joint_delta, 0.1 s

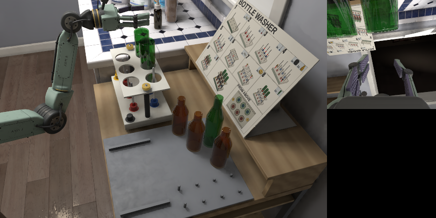R joints -35 54 -2 98 -39 -69 -154, 882 306 1150, 100 1 -1, -1 99 13, 66. Torso joints 616. Base. Camera 689 -602 1582, 21 68 -70, 96 -28 1

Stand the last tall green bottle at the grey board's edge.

R483531547508514471576500 B500500500
